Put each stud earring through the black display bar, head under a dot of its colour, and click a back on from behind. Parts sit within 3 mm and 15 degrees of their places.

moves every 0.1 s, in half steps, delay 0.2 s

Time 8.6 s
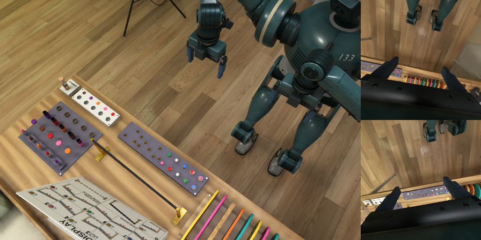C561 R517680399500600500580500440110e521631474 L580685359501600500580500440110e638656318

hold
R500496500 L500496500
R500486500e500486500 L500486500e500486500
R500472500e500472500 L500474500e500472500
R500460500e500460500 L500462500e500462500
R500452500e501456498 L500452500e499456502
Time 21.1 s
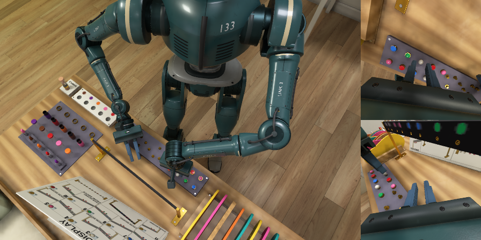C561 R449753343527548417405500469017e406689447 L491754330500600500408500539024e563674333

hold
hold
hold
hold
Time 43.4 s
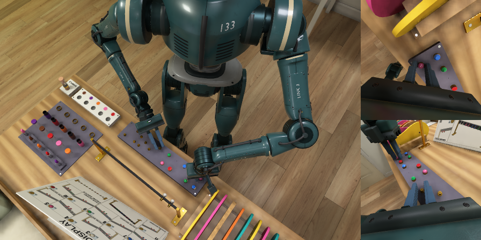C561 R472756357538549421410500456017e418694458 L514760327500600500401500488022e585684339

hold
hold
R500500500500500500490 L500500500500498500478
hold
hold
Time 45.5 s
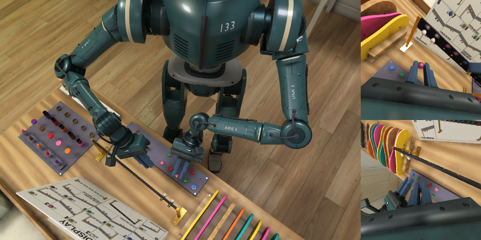C561 R468720323549583472415553507006e398684403 L489736321459558430409472530016e583686340

R494514420553516479500 L452486473444518521500e467518512
R496530439549516481500 L462492477447516521500e469518513
R498538467538512485500 L474494481459514515500
R499536489526508490500 L481496485471510510500
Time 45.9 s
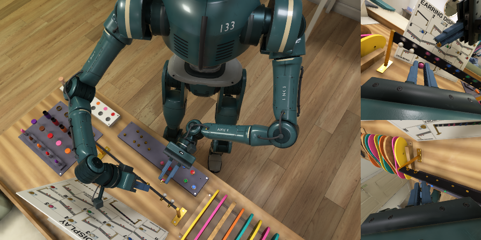C561 R467719304562578499428558538006e411684379 L478733316444518420418475552016e576690342

R497524497514506496500
L497500497496500502500
hold
hold
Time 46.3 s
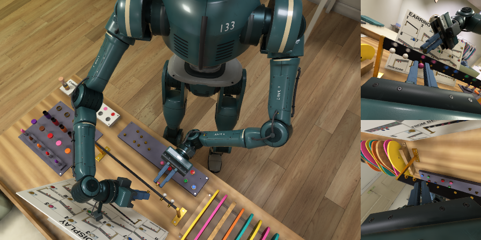C561 R466725301568573509434555552006e419683371 L475732313438500421423479560016e571692344

hold
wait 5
R500512500 L498500496
R501524498 L496498492
R503530500 L494498492
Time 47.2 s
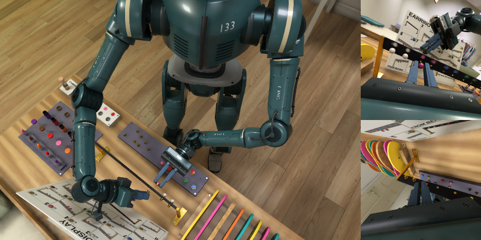C561 R466725301568573508434555552006e419684371 L474732313438500421423479560016e571692344

R502526501 L495498493
R500520503 L494500492
R500512503 L493500489
R503506503 L493500489
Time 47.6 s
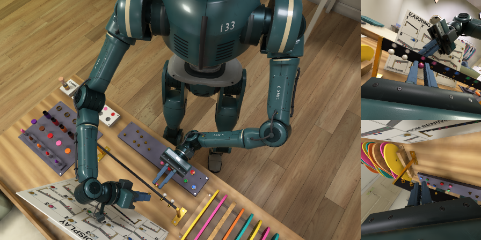C561 R467730301568573509434555552006e420685371 L473732312438500421423479560016e570692344

R505500504 L495500491
R505500507 L494500492
R505500507 L495500493
hold
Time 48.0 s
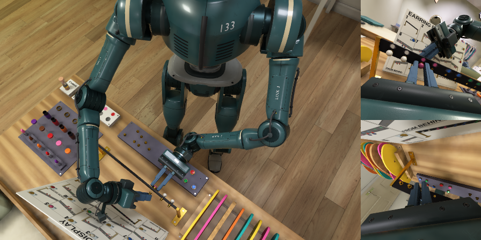C561 R467732302567573508434555552006e420686372 L472732310438500421423479560016e569691344

hold
hold
R500500503
R503500505
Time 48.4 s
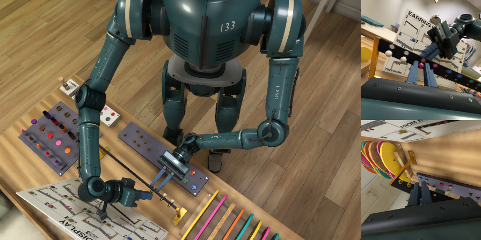C561 R468732303567573508434555552006e420686372 L472732309438500421423479560016e568691344

R505500507
R505500507
hold
L498500496501500498500
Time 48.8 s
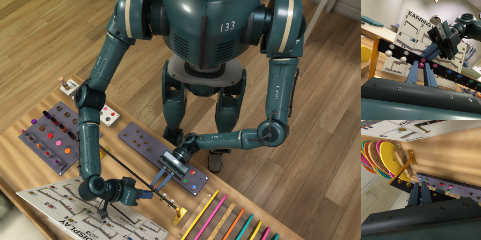C561 R468732304567574508434555552006e419687373 L472732309438500421423479560016e568691344

hold
hold
R505500504501498498514 L498500496500500500514
R505500504501498498511 L498500496500500500506
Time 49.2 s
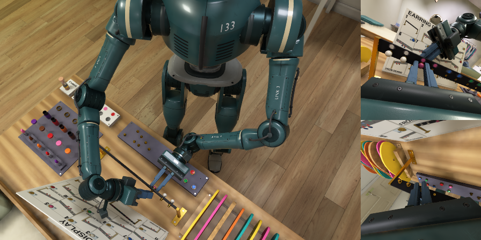C561 R468732304567574507434555552006e419687374 L472732309438501421423479560016e569691344

hold
hold
R498500499
R489494494
R481482492499500502500
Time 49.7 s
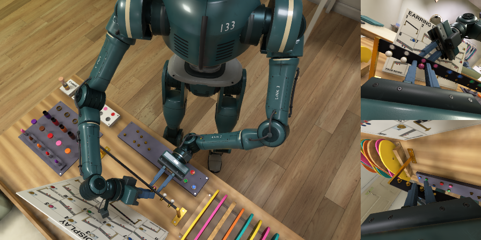C561 R469732304568573508434555552017e419687374 L472732309438501421423479560022e568691344

R477454497486496507500
R477430509473492511500 L499500502
R474430541463490514500 L509500515
R473442571458488517500 L520500529
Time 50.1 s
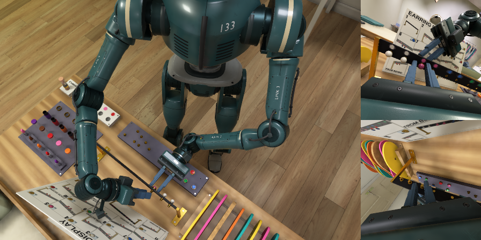C561 R465725304565576505431556546017e414684376 L472732309438501421423479560022e568691344

R474466595455486517500 L527504540513500490500
R476490607452486517500 L524506546528498479500
R480514613452486517500 L516512550543498470500e524478483
R484528611452486517500 L508518556552498462500e505474478
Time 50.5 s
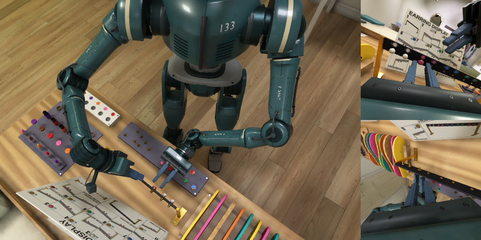C561 R460715317556582487422557525017e401683392 L475732314438505421422479559022e573692344

R488542606453486519500 L501524558554500459500e487474479
R490550600453486519500 L499528558556500461500
R495550584458486517500 L498528550551498464500
R498548566466488513500 L498526540541498469500
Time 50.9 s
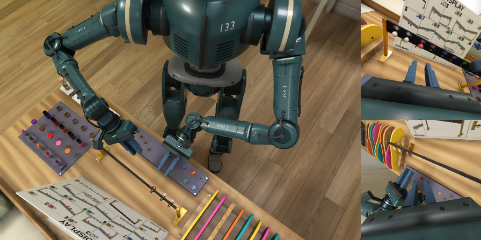C561 R456721340546581463413549498017e388671422 L478736326446547430416481551022e575687340

R497546554470490511500 L496524533534500474500
R496548549468490510500 L496528530537498474500
R500556544466490513500 L496534530540498471500
R500562541462490515500 L495536532544498469500
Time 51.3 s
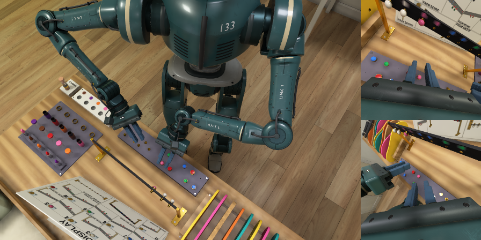C561 R456732357541572444409533476017e386660437 L477742336463579451412487545022e566683338

R498564534458488517500 L494540526549498465500
R497564529455488520500 L495540519552498462500
R499554517462490518500 L497532513544498469500
R501540511474494512500 L498522509531500479500
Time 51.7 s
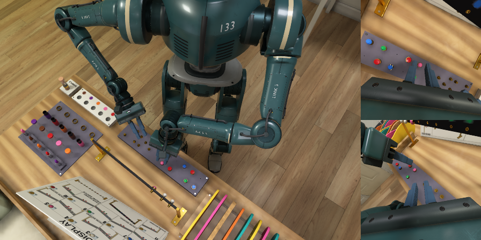C561 R455745365539558428409514461017e402675460 L476750341486597481408495540022e554683339

R502522504488496505500 L500514503516500490500
hold
hold
L502500501
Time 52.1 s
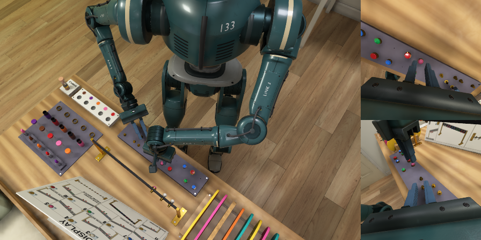C561 R455753367539548422410501456017e414682467 L476754343500600500408500539022e549683341

hold
hold
hold
hold
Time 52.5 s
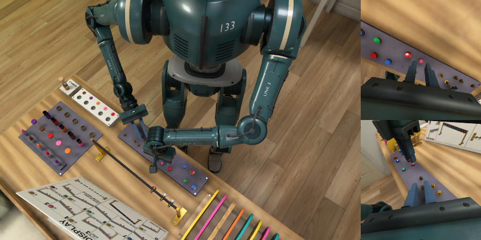C561 R456753367539549422410501456017e414682467 L476754343500600500408500539022e549683341

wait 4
R510500482499500502500 L500508500
R519500464 L498518499
R521502455 L498522499
R520504460 L501520498
R516508471 L500516500
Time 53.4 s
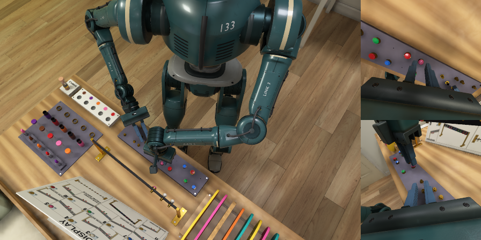C561 R458752363538548421410500456017e413684464 L476756343500600500408500539022e549683342

R508514484 L498512499
R504514493 L500508500
R503512497 L500504500
R502510501 L500502500
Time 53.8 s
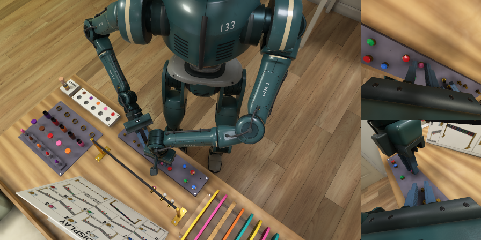C561 R461754356538548421410500456017e412689458 L476759342500600500408500539022e548685343

hold
hold
hold
R500500500500500500490 L500500500500500500478
